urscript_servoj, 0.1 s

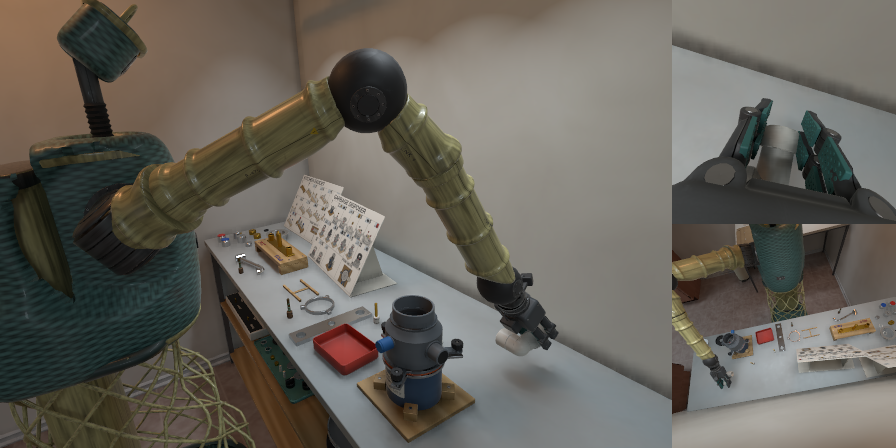R joints 124 32 1 93 -43 8 6, 891 -484 103, 64 6 -76, 10 -100 0, 41. Torso joints 660. Base. Camera 175 -1021 667, 36 88 -32, 91 -40 -7
servoj([2.1724, 0.5555, 0.0142, 1.6148, -0.7506, 0.1339, 0.1126])
rq_move(161)
set_torso([0.660])
set_base([0.000, 0.000, 0.0000])

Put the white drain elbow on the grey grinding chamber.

servoj([2.2566, 0.6135, 0.0543, 1.6241, -0.7803, -0.1379, 0.0934])
rq_move(186)
set_base([0.000, 0.000, 0.0005])
